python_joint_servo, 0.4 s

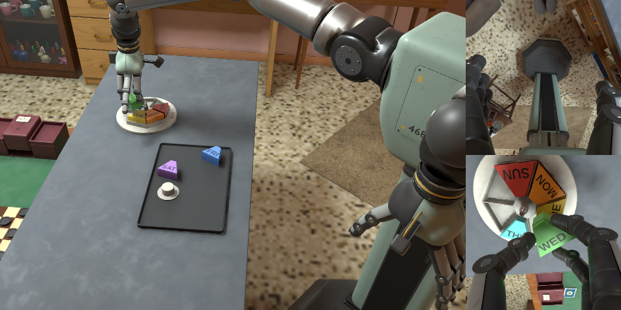R joints -7 102 -21 54 -73 26 16, 280 -811 106, 0 0 -100, 76 65 0, 103, tips 0 -18 145, 23 18 147, 0 103 128, -23 17 146. L joints 133 24 -100 117 -79 39 -86, 406 63 315, 0 0 -100, 0 -100 0, 126, tips 0 76 145, 23 -74 147, 0 -74 147, -23 -74 147. Torso joints 755. Base. Camera 852 140 836, -54 -51 -67, -71 70 4
right.servo_j([-0.125, 1.783, -0.366, 0.941, -1.281, 0.458, 0.279])
right.gripper.move(0.103)
right.move_thumb(0.000, -0.018, 0.145)
right.move_index(0.023, 0.018, 0.147)
right.move_middle(0.000, 0.103, 0.128)
right.move_ring(-0.023, 0.017, 0.146)
left.servo_j([2.326, 0.416, -1.738, 2.047, -1.374, 0.677, -1.501])
left.gripper.move(0.126)
left.move_thumb(0.000, 0.076, 0.145)
left.move_index(0.023, -0.074, 0.147)
left.move_middle(0.000, -0.074, 0.147)
left.move_ring(-0.023, -0.074, 0.147)
torso.move(0.755)
base.move(0.000, 0.000, 0.000)

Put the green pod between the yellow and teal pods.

right.servo_j([-0.561, 1.835, -0.203, 0.809, -1.103, 0.682, 0.417])
right.gripper.move(0.089)
right.move_thumb(0.000, -0.013, 0.144)
right.move_index(0.023, 0.015, 0.146)
right.move_ring(-0.023, 0.013, 0.145)
left.servo_j([2.326, 0.416, -1.738, 2.046, -1.374, 0.677, -1.501])
